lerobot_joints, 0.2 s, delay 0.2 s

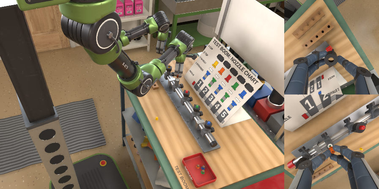R joints -22 25 75 17 -74 146, 599 14 1023, -9 -13 -99, -55 -82 16, 0, tips 0 -9 145, 12 12 147, -12 2 145. L joints -6 17 89 -28 -77 -136, 620 215 1044, 0 0 -100, 78 63 0, 23, tips 0 21 145, 12 -19 146, -12 -19 146. Torso joints 816. Base. Camera -94 -806 1904, 36 61 -70, 88 -48 3
{"right_j1.pos": -22.4, "right_j2.pos": 25.0, "right_j3.pos": 75.0, "right_j4.pos": 17.2, "right_j5.pos": -73.9, "right_j6.pos": 145.7, "right_grip.pos": 0, "right_thumb_x.pos": 0.0, "right_thumb_y.pos": -9.2, "right_thumb_z.pos": 145.1, "right_index_x.pos": 11.5, "right_index_y.pos": 11.7, "right_index_z.pos": 147.2, "right_middle_x.pos": -11.5, "right_middle_y.pos": 1.7, "right_middle_z.pos": 144.7, "left_j1.pos": -6.1, "left_j2.pos": 16.8, "left_j3.pos": 89.3, "left_j4.pos": -28.1, "left_j5.pos": -77.0, "left_j6.pos": -135.6, "left_grip.pos": 18, "left_thumb_x.pos": 0.0, "left_thumb_y.pos": 20.7, "left_thumb_z.pos": 145.1, "left_index_x.pos": 11.5, "left_index_y.pos": -19.3, "left_index_z.pos": 145.8, "left_middle_x.pos": -11.5, "left_middle_y.pos": -19.5, "left_middle_z.pos": 145.5, "t1.pos": 815.7, "forward.pos": 0.0, "left.pos": 0.0, "turn_left.pos": 0.0}

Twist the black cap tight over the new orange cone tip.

{"right_j1.pos": -22.4, "right_j2.pos": 25.0, "right_j3.pos": 71.8, "right_j4.pos": 17.6, "right_j5.pos": -70.7, "right_j6.pos": 144.6, "right_grip.pos": 0, "right_thumb_x.pos": 0.0, "right_thumb_y.pos": -2.5, "right_thumb_z.pos": 142.2, "right_index_x.pos": 11.5, "right_index_y.pos": 1.7, "right_index_z.pos": 143.2, "right_middle_x.pos": -11.5, "right_middle_y.pos": 0.9, "right_middle_z.pos": 144.4, "left_j1.pos": -6.2, "left_j2.pos": 16.8, "left_j3.pos": 89.4, "left_j4.pos": -28.1, "left_j5.pos": -77.1, "left_j6.pos": -135.6, "left_grip.pos": 6, "left_thumb_x.pos": 0.0, "left_thumb_y.pos": 3.5, "left_thumb_z.pos": 139.0, "left_index_x.pos": 11.5, "left_index_y.pos": -5.1, "left_index_z.pos": 140.8, "left_middle_x.pos": -11.5, "left_middle_y.pos": -6.1, "left_middle_z.pos": 140.5, "t1.pos": 815.7, "forward.pos": 0.0, "left.pos": 0.1, "turn_left.pos": 0.0}
